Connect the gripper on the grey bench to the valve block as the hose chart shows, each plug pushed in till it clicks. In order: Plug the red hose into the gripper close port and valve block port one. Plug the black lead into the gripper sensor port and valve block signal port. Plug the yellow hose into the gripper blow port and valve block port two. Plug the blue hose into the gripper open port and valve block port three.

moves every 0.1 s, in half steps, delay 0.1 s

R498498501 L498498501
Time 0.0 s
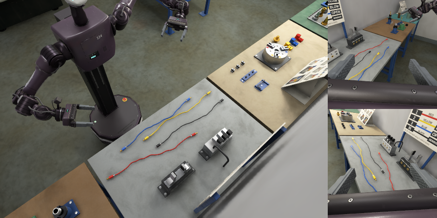C558 R412721374595529510520469407110e301740412 L508703496466528410407503536110e455678601

R498496501 L498496501
R498488501e500488500 L498488501e502488499
R497476503e500474500 L497474503e502474499
R496464501e500464500 L497464503e502464499
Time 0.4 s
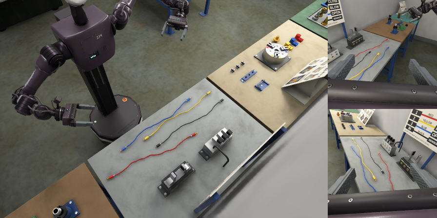C558 R412718374595529510520469407110e301737412 L508700496466528410407503536110e455676601

R496454501e500458497 L496456501e502462499
R498446501e502454493 L497446500e503462500
R498452501e502456496 L498452501e503460500
R498456501e499456498 L498456501e502458499
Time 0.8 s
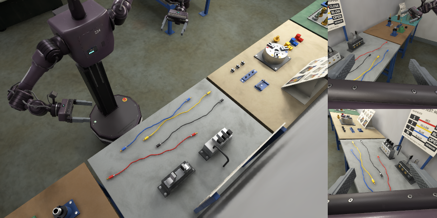C558 R412708374595529510520469407110e301730411 L508691496466528410407503536110e455669601

R498462501e500460500 L498460501e502458499
R497460503e500460500 L497460503e502460499
R497458503e500458500 L496458501e502462499
R498458501e499458498 L496456501e503460500
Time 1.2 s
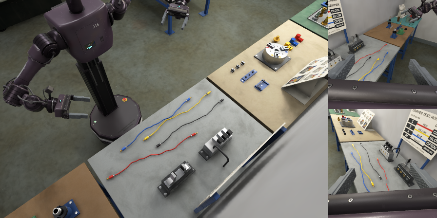C558 R412700374595529510520469407110e301721411 L508682497466528410407503536110e455660601

R497462500e500460500 L498460501e503460497
R497460500e500460500 L498462501e503460497
R498458501e500460500 L498460501e503460500
R497458503e500458500 L497456503e502460499
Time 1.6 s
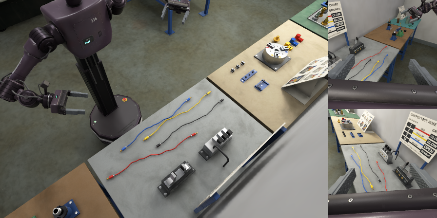C558 R412691374595529510520469407110e301712411 L508673496466528410407503536110e455651601

R497460503e500460500 L497458503e502460499
R497460503e500460500 L496460501e502460499
R498460501e500458500 L497460500e504460499
R498460501e500458500 L498460501e504458499
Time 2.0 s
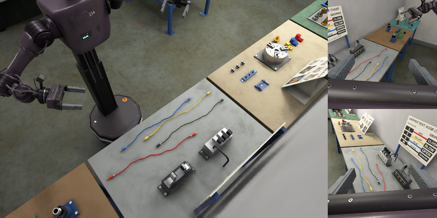C558 R412681374595529510520469407110e301701411 L508663496466528410407503536110e455640601

R497466500e500460503 L498466501e503458497
R496476501e498470504 L497476503e503466497
R497488503e500484503 L497488503e502482499
hold
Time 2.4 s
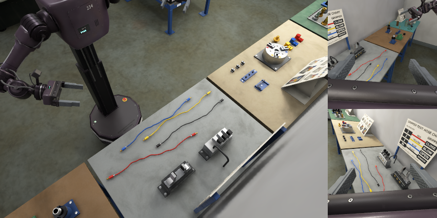C558 R412676374595529510520469407110e301695412 L508658497466528410407503536110e455633601

hold
hold
B503501499
B509504497
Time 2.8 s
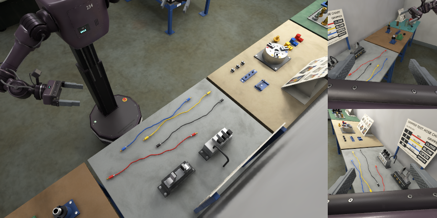C558 R412676374595529510520469407110e301695412 L508658497466528410407503536110e455633601

B518509494
B526513492
B533516490
B540519488
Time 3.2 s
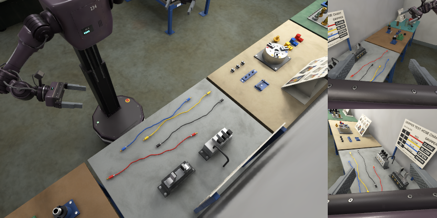C558 R417675371595529508518469407110e307694410 L516658491464528411408503538110e464633597

B546521486
B549523484
B552524484
B553524483
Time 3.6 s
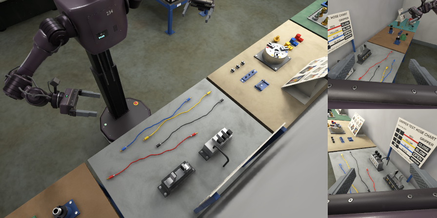C558 R434676361596529504514469406110e323694406 L538658477460528413409503542110e488633586

B553524483
R496498501 B552524484
B550523485
B546522486
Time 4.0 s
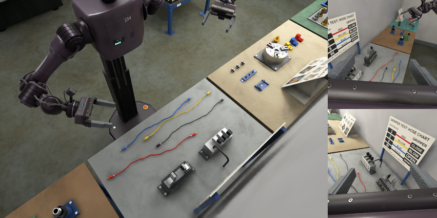C558 R451676349596529499509469405110e342695400 L560658459456528415412503547110e516633571

B540519487
B534516489
B527513491
B519509494
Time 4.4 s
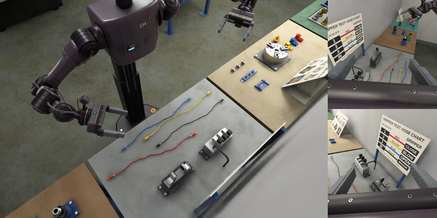C558 R464676339595529496505469405110e359695394 L578658445452528417414503550110e540633557

B511505497
hold
hold
hold
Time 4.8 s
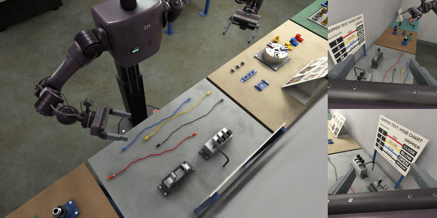C558 R465676338595529495505469405110e361695393 L580658443452528417414503551110e543633555

hold
hold
hold
hold
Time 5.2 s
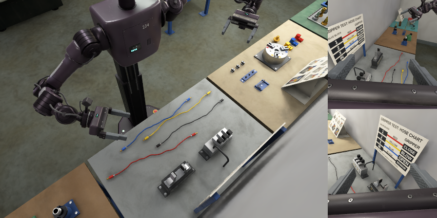C558 R465676338596529495505469405110e361694393 L579658443452528417414503551110e544633554

hold
hold
hold
R495504496502506501500 L498508496502496501500
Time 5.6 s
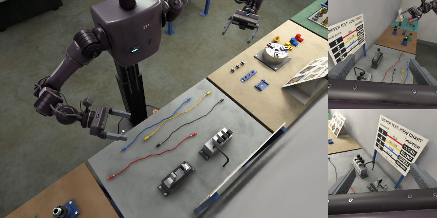C558 R465676338596529495505469405110e361695393 L579658443452528417414503551110e543633555

R496512486504514501500 L502520486503492503500
R494520476507524501500 L501532474505488504500
R490528468509532502500 L500542469506482505500
R488532468510536503500 L499550467506480505500
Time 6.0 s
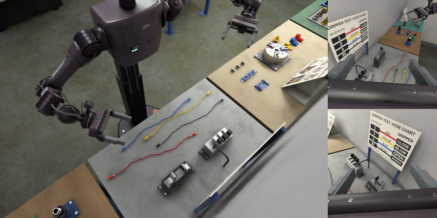C558 R464679334594531483492473404110e362697395 L580664439457530415410499545110e544633554

R486532470510536503500 L499550467506478505500
R486532470509536502500 L499548467509478505500
R488534471509536502500 L497550466509478505500
R488536474509536502500 L497550466508478506500
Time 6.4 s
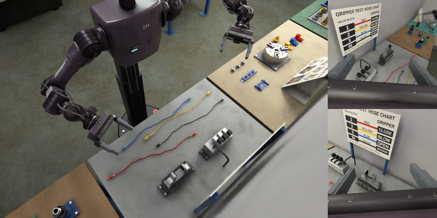C558 R462688326584535459463480409110e363703402 L580676430472534410404493527110e547633552

R485534474509538502500 L496550468508478506500
R485534477509536502500 L495548469506478505500
R484534479509536502500 L493548471507478504500
R484536479510536501500 L492550469507476504500
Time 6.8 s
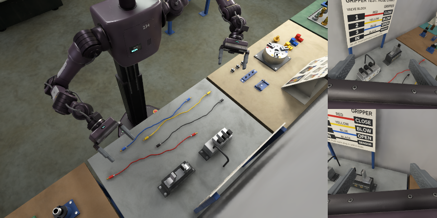C558 R459695320571539442443485420110e364705405 L580686423484537408402488512110e550635551

R484538481510536501460 L491550471506476505460
R483538483509536502460 L489550470508476506460
R483538486508538499460 L488550471508476506460
R483538486508538499500 L486550473506476505500
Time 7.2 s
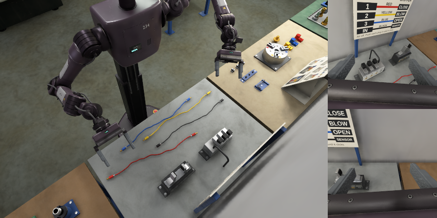C558 R456703316552545427422489438103e366708408 L578698416499542409402483493110e555638547

R481538489508536499460 L485550474507476504460
R481540492507536501500 L485548474509474505464
R481542494507536501500 L482548474508474506500
R480542496508536499500 L480550475506474505500
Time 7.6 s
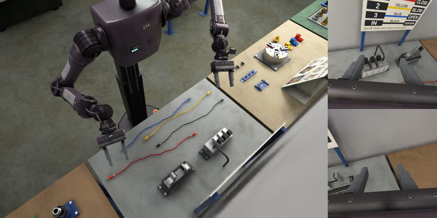C558 R453712313531550419408493461056e368711410 L575709410514547413406480474069e562646542

R477542499508536499500 L480550475507474504500
R476544500507538498500 L478550476507474504500
R476544503507538498500 L474550478507472504500
R475546505507538498500 L473550479509472505500
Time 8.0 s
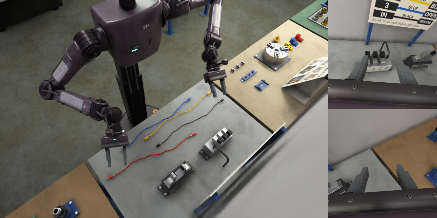C558 R448722313508555417401495488056e362700399 L571721404529552420413478455056e569658533

R475546510505536497500 L472550481508472506500
R474548515505536497500 L473550482506470505500
R474550518507538498500 L470550482507470504500e506574429
R476552519507536498500 L469552484507470504500
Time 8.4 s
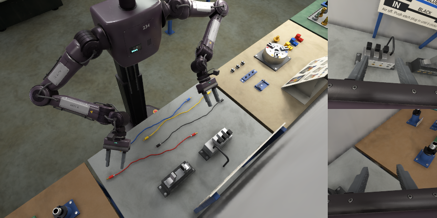C558 R442733315485558420401497516056e364689383 L565732399543558431427478436056e573674521

R477554517507536498500 L470552482507468504500
R476554516508536497500 L469556484509466505500
R477554515507536495500 L470556482509466505500
R479556516505536497500 L473556485507464504500
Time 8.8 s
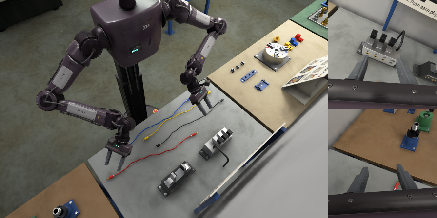C558 R437745318466563430410498543056e370692380 L558745395556564447446480418056e572689503

R480554514504536498500 L475554486507464504500
R481554513503534497500 L475554486507464504500
R482552511504532495500 L476556488509464505500
R484552510504530495500 L479552487510464503500
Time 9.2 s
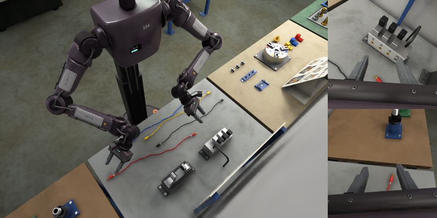C558 R433757320450566444424499565056e377700380 L553757391566568468471484406056e565699485

R484552510503530497500 L481552489509464502500
R485550508501528496500 L483550489507464504500
R489548507501526496500 L487550491507464504500
R490548505501526498500 L488548492507464504500
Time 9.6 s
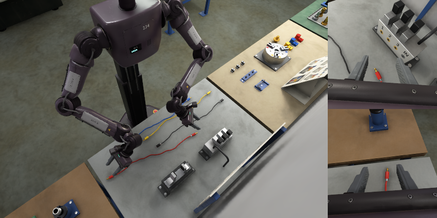C558 R429769321441569457441499581056e384707383 L549769388569572492498491400056e552709472

R492546503500526497500 L490548494509464502500
R492546503500524497500 L492548494509464502500
R495544503500520497500 L492544494506466502500
R496532502500514497500 L494534498504474501500
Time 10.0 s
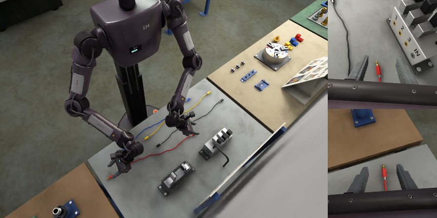C558 R427780321435570470457499590056e392713385 L547780386567572517526498404056e538714461

R497518503500510497500 L497520500504484501500
R499508504 L499508502502492501500
R500500506 L500500503
hold
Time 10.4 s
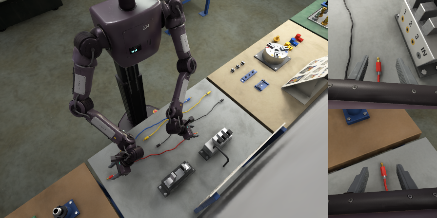C558 R427784321434571474463500593056e396715387 L546784385564572526537501407056e529714454

hold
hold
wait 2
R500496503 L502496504
hold
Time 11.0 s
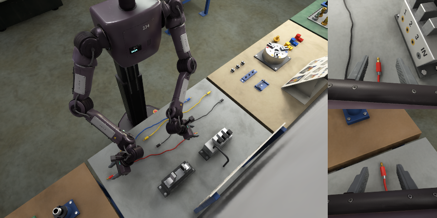C558 R427784321434571474463500593056e396715387 L546784385564572526537500407056e529714455

R500496503
hold
hold
R493510499500494500480 L499512507499494502480
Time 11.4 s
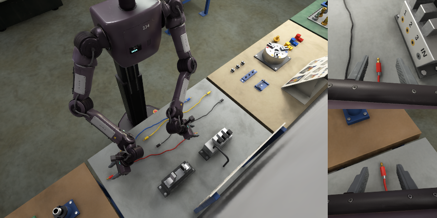C558 R427784321434571474463500593056e395715387 L546784385564572525537500407056e530714455

R485524495500490500500 L497526510498488506500
R483536496499486502500 L497538510495486509500
R485544495500484500500 L498546509495486509500
R491546498500488500500 L499548507498488506500
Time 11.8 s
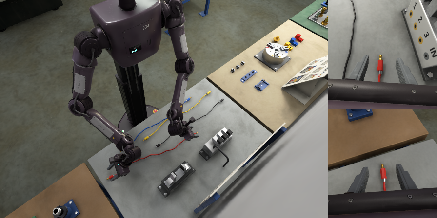C558 R424790320436570468455500589048e394716388 L546791386558576529545500411047e526715454

R499540502 L499544504497494503500
R502530504 L500532503
R502518504498498499500 L499518504499500502500
R500506503 L499506504
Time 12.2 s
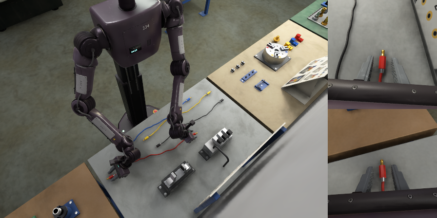C558 R423799319438571466452500588036e397718390 L546800387555577531548500413036e519714450

hold
hold
R500498503500500500464 L500498503500500500464
hold
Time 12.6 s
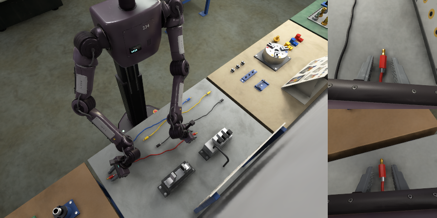C558 R423800320438571466452500587036e397718390 L546800387555577531549501413036e519714449

hold
hold
hold
hold
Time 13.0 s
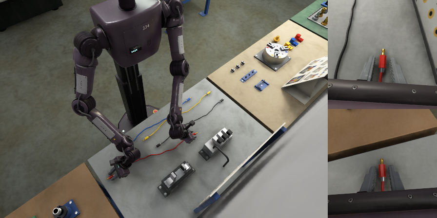C558 R423800319438571466452500587018e397718390 L546800387555577531549501413021e519714449

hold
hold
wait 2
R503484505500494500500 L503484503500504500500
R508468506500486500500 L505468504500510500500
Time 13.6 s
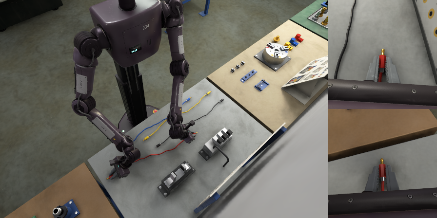C558 R423799320438571465451500587013e397718390 L546800387555577531548501412013e519714449

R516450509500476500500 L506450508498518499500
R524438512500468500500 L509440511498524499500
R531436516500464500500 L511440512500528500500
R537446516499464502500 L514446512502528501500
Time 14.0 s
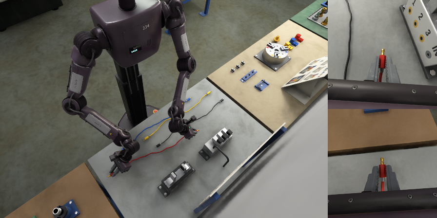C558 R428788321447571454434500575014e388713389 L547789388559578521534500406013e529717459

R542452515499464502500 L515452510500528500500
R546456513500464500500 L516456509500528500500
R549460516500464500500 L517460511501528498500
R551462517500464500500 L518464513501528498500
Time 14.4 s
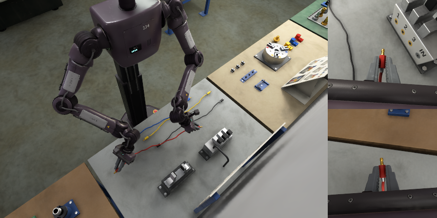C558 R437778324461570440416500554013e380706385 L550778389562578508513500401013e541716469

R554464517500464500500 L518466513500528500500
R557470517500462500500 L518470513499528502500
R559472517500462500500e503490487 L519472511500528500500
R559474517500464500500 L519476511500528500500
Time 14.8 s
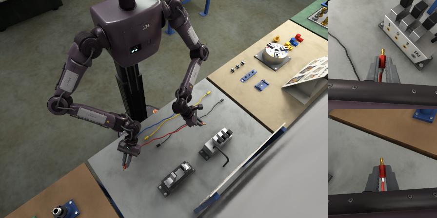C558 R449771328479570432404500528013e378700380 L554772392563578494491500400013e549714478

R561478518500464500500 L520480514500528500500
R562480516498462499500 L521482513500528500500
R563484519500464500500 L521484513500528500500
R563488519500464500500 L521488513500528500500
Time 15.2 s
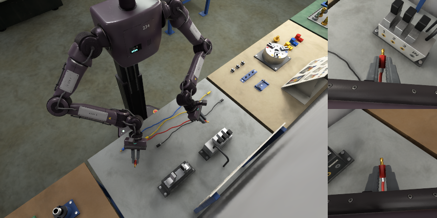C558 R463767331499570429400500501013e379698377 L559767394560578481470501405013e554712488

R565494519501462498500 L521496513500528500500e504496548
R568500519501462498500 L522502511500528500500
R570508520500464500500 L522508514498528499500
R572514520500464500500 L524514512497528500500
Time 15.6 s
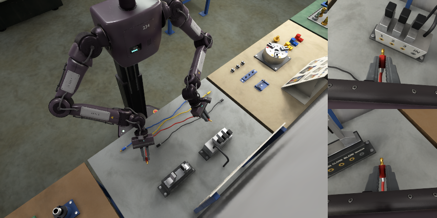C558 R478766334519571432404500473013e381698376 L563767396555578469450501413013e556710499

R575526520500464500500 L528526511499528502500
R577538518500464500500e538524501 L529538509500528500500
R581550514500464497500 L530552505500526500500e503492515
R577560508501466498500 L531562500500524500500e500498503
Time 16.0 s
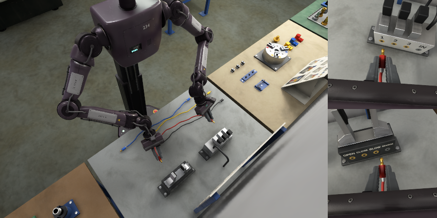C558 R495773338536571439415499448013e389702375 L570774398547577458433500426013e557707507

R562564498500474500500 L529564493500520500500e499506489
R545560491500484500500 L525560490500512500500
R526546491 L515544489500506500500
R511528493 L508526491
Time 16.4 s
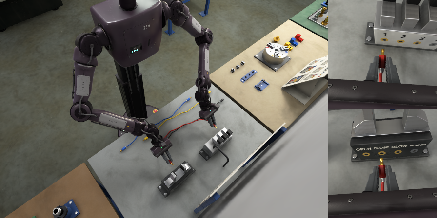C558 R508787337546571446424500434013e400708375 L576788396541578453424501435013e557708506

R500514497 L503512497
hold
hold
hold
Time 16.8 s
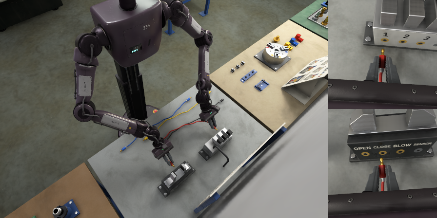C558 R509790336546571447424500434013e403709376 L577791395541578452424500435013e556709504

hold
hold
L497498500
R497500500 L496498499
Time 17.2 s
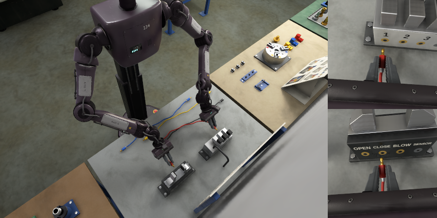C558 R509790336546571446424500435013e403709376 L577791395541578452424501435013e556709503

hold
hold
hold
R500498500505498504500 L500498500
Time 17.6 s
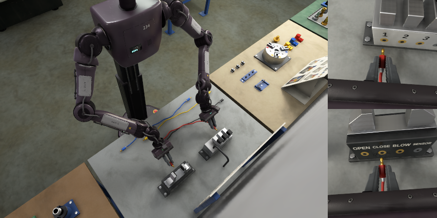C558 R509790336546571446424500435013e404709376 L577791395541578452424501435013e556709503

R500498500512498510500 L501498498
R501498496518500516500 L501498496
R501500496521500518500 L502498494
R501500496523498519500 L505498494
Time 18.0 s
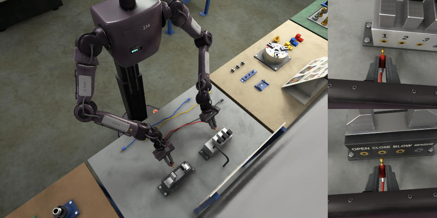C558 R509790335538581456425500434013e407709375 L577791393541578452424500435013e556710502

R500500497521498518500 L505498494
R501498498518500516500 L503498497
R500498500515500513500 L501498498
R499498502
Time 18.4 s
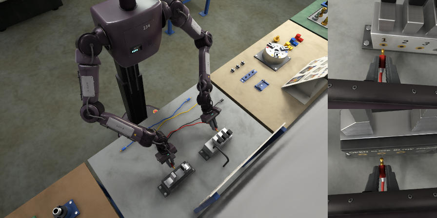C558 R510790334529590467425500434013e413709375 L578791392541578452424501435013e556710501

R499498502504500501500
hold
hold
R497498500
hold
